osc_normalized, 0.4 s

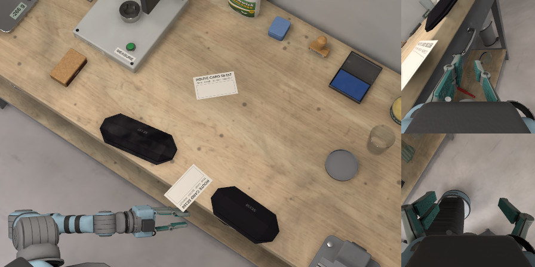R 552 -212 919, 0 0 -100, 0 -100 0, 120. L 395 262 831, 92 -2 -40, -25 -81 -53, 26. Camera 400 -216 2759, 5 35 -93, 98 -19 -2

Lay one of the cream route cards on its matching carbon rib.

[0.000, 0.000, 0.000, 0.000, 0.000, 0.000, -1.00, -0.192, 0.103, 0.142, 0.653, -0.205, 0.057, 0.57]
